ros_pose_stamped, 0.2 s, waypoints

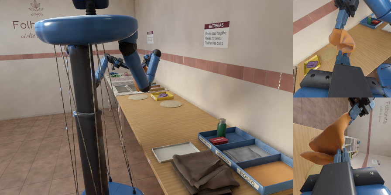R 603 -102 481, 44 75 -49, 24 43 87, 6. L 585 34 464, 20 -88 -44, -89 2 -45, 3. Base. Camera -1156 -808 720, 90 35 -28, 35 -94 -4
right_pose: {position: {x: 0.6026, y: -0.1017, z: 0.4814}, orientation: {x: 0.222, y: 0.834, z: 0.487, w: 0.132}}
right_gripper: {position: 0.0064}
left_pose: {position: {x: 0.5855, y: 0.0343, z: 0.4640}, orientation: {x: 0.505, y: -0.682, z: 0.485, w: 0.212}}
left_gripper: {position: 0.0028}
base: {forward: 0.0000, left: 0.0000, turn_left: 0.000}

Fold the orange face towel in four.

right_pose: {position: {x: 0.6042, y: -0.1021, z: 0.4769}, orientation: {x: 0.235, y: 0.833, z: 0.483, w: 0.135}}
right_gripper: {position: 0.0074}
left_pose: {position: {x: 0.5893, y: 0.0413, z: 0.4704}, orientation: {x: 0.512, y: -0.693, z: 0.478, w: 0.172}}
left_gripper: {position: 0.0001}
base: {forward: 0.0001, left: 0.0000, turn_left: 0.000}
